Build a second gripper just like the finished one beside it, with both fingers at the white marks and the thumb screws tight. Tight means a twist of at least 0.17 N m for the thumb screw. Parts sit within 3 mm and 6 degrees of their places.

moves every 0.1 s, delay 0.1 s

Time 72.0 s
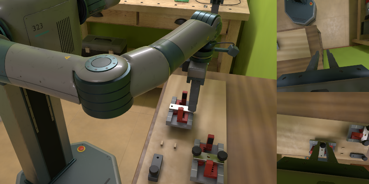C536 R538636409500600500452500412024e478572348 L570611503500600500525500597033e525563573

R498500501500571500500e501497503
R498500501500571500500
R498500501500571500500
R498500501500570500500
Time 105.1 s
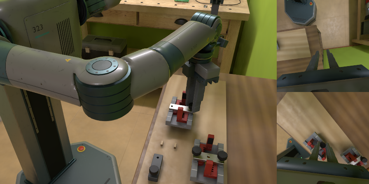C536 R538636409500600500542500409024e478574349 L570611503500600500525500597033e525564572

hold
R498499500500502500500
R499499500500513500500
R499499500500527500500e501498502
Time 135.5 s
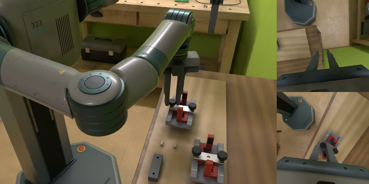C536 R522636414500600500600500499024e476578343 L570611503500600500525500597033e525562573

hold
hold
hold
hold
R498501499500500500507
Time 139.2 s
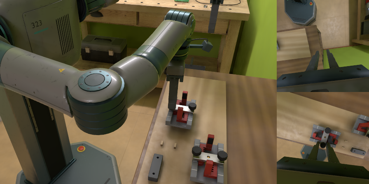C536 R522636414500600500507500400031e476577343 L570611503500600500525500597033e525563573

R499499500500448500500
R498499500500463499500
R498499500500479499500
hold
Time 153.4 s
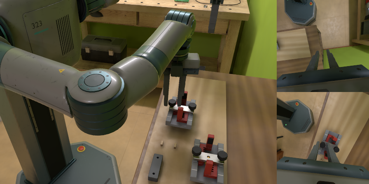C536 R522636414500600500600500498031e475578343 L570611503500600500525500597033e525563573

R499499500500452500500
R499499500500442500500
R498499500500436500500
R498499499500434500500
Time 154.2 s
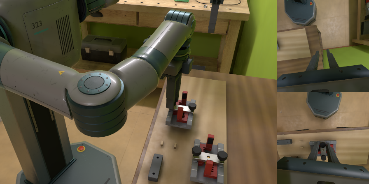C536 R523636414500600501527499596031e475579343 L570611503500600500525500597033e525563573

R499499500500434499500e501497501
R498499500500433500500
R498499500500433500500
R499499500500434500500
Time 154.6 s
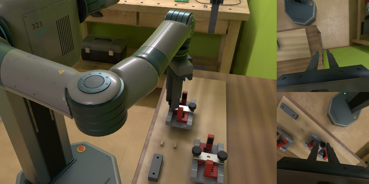C536 R522636414500600500452500587031e475578343 L570611503500600500525500597033e525564573

R499499500500434500500
R498500499499434499500e501499501
R498499500499434499500
R498499500500434499500
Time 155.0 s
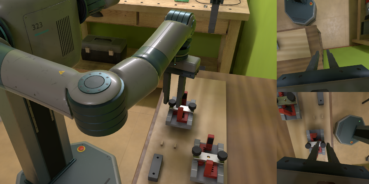C536 R522636414500600500404500529031e475578343 L570611503500600500525500597033e525564572

R499499500500433500500
R499499500500433500500e501499501
R499499500500434500500
R499499500500434500500
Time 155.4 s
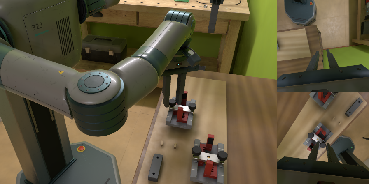C536 R522636414500600500411500454031e475578343 L570611503500600500525500597033e525564572

R499499500500434500500
R499499500500434499500
R499499499500434499500e500498501
R498499499500434499500
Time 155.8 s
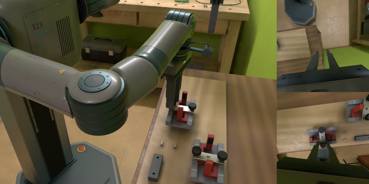C536 R522636414500600500468500405031e476578343 L570611503500600500525500597033e525563573

R498499499500433500500
R498500500500439500500
R499499500500448500500
R499499500500463500500
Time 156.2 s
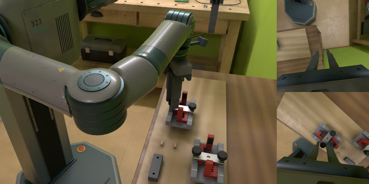C536 R522636414500600500541500409031e475577343 L570611503500600500525500597033e525562573

R499499500500479500500
hold
hold
hold
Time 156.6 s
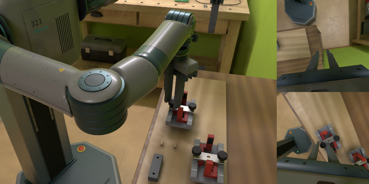C536 R522636414500600500563500422031e476577343 L570611503500600500525500597033e525562573

hold
R499499499500500499497
hold
R499499499500500500497
R498499500500500500500
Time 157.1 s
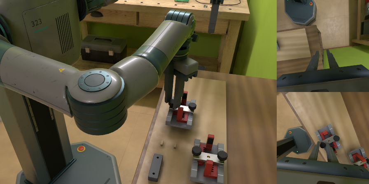C536 R522636414501600500563500422025e475577343 L570611503500600500525500597033e525562573

R498499500500500500497
hold
R499499500500502500500
R499499500500512500500
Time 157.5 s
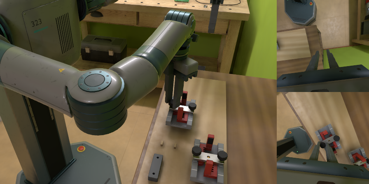C536 R522636414500600500563500422024e475577343 L570611503500600500525500597033e525562573

R499499500500525500500
R499499500500541500500
R498499500500554500500
R498499500500562500500
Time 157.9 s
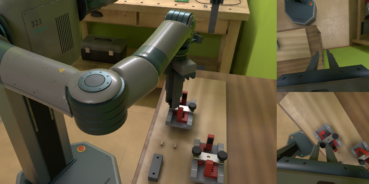C536 R522636414500600500535500406024e476578343 L570611503500600500525500597033e525562573

R498499500500565500500
R498499500500566500500
R499499500500566500500
R499499500500566500500
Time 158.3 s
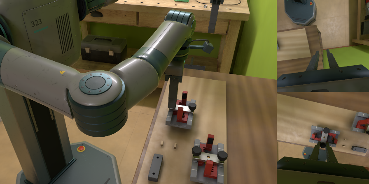C536 R522636414500600500462500408024e476579343 L570611503500600500525500597033e525562573

R499499500500566499500
R499499500500566499500
R499499500501566499500
R499499500501567500500
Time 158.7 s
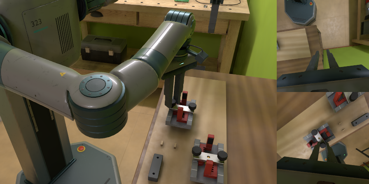C536 R522636414500600500408500460024e476580344 L570611503500600500525500597033e525562573

R499499500501567500500
R499499500500567500500
R499499500500566500500
R499499500500566500500
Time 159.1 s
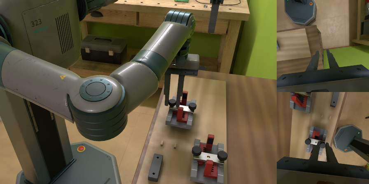C536 R522636414500600500407500536024e476582344 L570611503500600500525500597033e525562573

R499499500501566500500
R499499500501566499500
R499499500500567499500
R499499500500567500500
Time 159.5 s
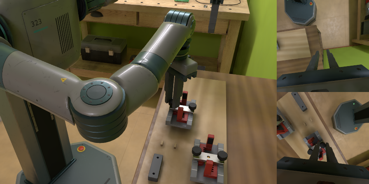C536 R522636414500600500458500591024e476584344 L570611503500600500525500597033e525562573

R499499500500567500500
R499499500501566500500
R499499500501566500500
R499499500501566500500
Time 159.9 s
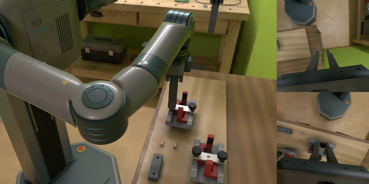C536 R522636414500600500533500594024e476586345 L570611503500600500525500597033e525562573

R499499500500566500500
R499499500500566500500
R499499500500565499500
R499499500500557499500e500478496
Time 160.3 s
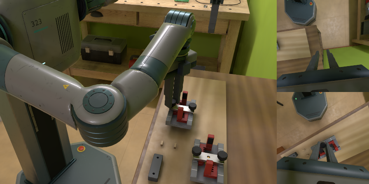C536 R523636414500600500589500545024e476589346 L570611503500600500525500597033e525562573

R499499500500546499500
R499499499500529500500
hold
hold
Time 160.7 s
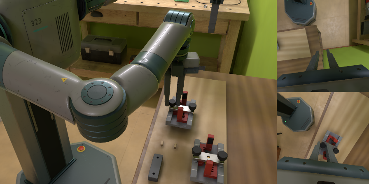C536 R522636414500600500600500497024e476583344 L570611503500600500525500597033e525561573

hold
hold
R499499500500500500507
hold
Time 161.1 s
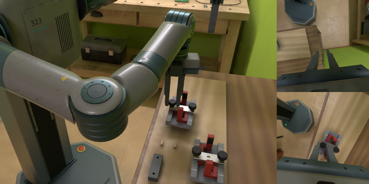C536 R523636414500600500600500495031e476583344 L570611503500600500525500597033e525561573

hold
hold
R498499500500498499500
R498499499500488499500
R498499499500476500500
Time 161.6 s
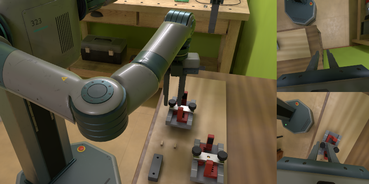C536 R523636414501600500600499498031e476583344 L570611503500600500525500597033e525561573

R499499499500459500500
R499499500500446500500
R499499500500438500500
R499498500500435500500
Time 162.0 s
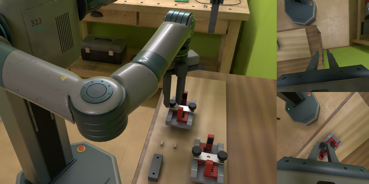C536 R523636414501600500586500551031e476582344 L570611503500600500525500597033e525561573

R499498500500434500500
R498498500500434500500
R498499500500434500500e501495500
R498499500500434500500 Le501501498
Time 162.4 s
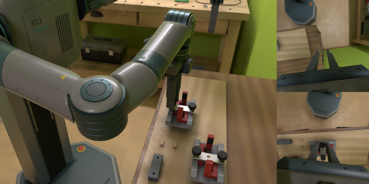C536 R523636414500600500526500596031e476581344 L570611503500600500525500597033e525562573

R499499499500434500500
R499498499500434500500
R498500499500434499500
R498500500500434499500
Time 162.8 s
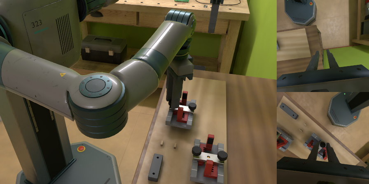C536 R522636414500600501452499588031e476580343 L570611503500600500525500597033e525562573

R499500500499433499500
R499499500499433500500
R499499500499434500500
R499499500500434500500e501496501
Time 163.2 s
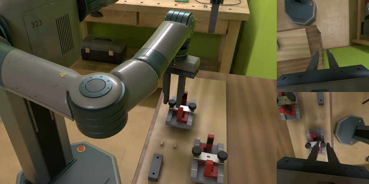C536 R522636414500600500404500529031e476580344 L570611503500600500525500597033e525562573

R499499500500434500500
R498499499500434500500
R498498499500434499500
R498499499500434499500e500498500
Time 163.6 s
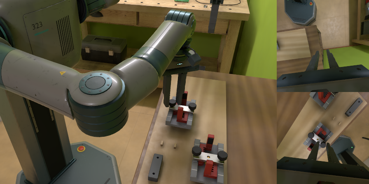C536 R522636414500600500411500454031e476579343 L570611503500600500525500597033e525563573

R498499499500433500500
R499500499500433500500
R499500500500434500500
R499500500500434500500
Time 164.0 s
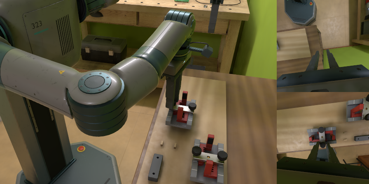C536 R522636414500600500469500405031e476579343 L570611503500600500525500597033e525562573

R499499499500434499500e500497500
R499499499500435499500
R499498499500443500500
R498498500500454500500
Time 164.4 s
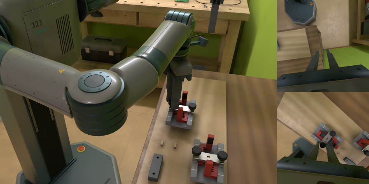C536 R522636413500600500541500409031e475578343 L570611503500600500525500597033e525562573

R499498501500471500500
hold
R499499500
hold
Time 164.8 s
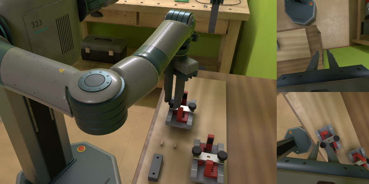C536 R522636414500600500563500422031e476578343 L570611503500600500525500597033e525562573

hold
hold
R498499500500500500497
hold
R498499500500500500497
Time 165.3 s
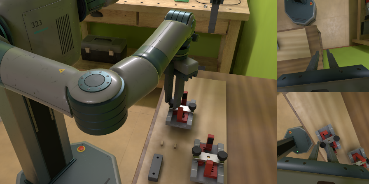C536 R522636414500600500563500422028e476578343 L570611503500600500525500597033e525562573

hold
R499499499500500500497
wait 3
R499499500500507499500
R499499500500519499500
